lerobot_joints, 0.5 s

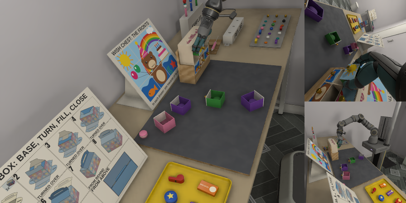R joints 48 51 62 81 -8 46 -93, 596 23 167, 38 -5 -92, 12 99 0, 50, tips 13 5 105, 17 68 105, 4 68 106. Torso joints 529. Base. Camera 311 948 677, 41 -68 -61, -91 -38 -19
{"j1.pos": 48.3, "j2.pos": 50.6, "j3.pos": 62.0, "j4.pos": 81.0, "j5.pos": -8.3, "j6.pos": 46.2, "j7.pos": -93.2, "grip.pos": 62, "thumb_x.pos": 13.1, "thumb_y.pos": 5.1, "thumb_z.pos": 104.6, "index_x.pos": 17.5, "index_y.pos": 67.9, "index_z.pos": 105.2, "middle_x.pos": 3.8, "middle_y.pos": 67.9, "middle_z.pos": 105.9, "t1.pos": 528.5, "forward.pos": 0.0, "left.pos": 0.0, "turn_left.pos": 0.0}

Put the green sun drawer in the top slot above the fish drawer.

{"j1.pos": 50.3, "j2.pos": 50.4, "j3.pos": 63.4, "j4.pos": 83.1, "j5.pos": -8.3, "j6.pos": 45.3, "j7.pos": -95.6, "grip.pos": 79, "thumb_x.pos": 13.3, "thumb_y.pos": 1.8, "thumb_z.pos": 104.6, "index_x.pos": 17.6, "index_y.pos": 77.4, "index_z.pos": 105.3, "middle_x.pos": 3.8, "middle_y.pos": 76.7, "middle_z.pos": 105.9, "t1.pos": 528.5, "forward.pos": 0.0, "left.pos": 0.0, "turn_left.pos": 0.0}
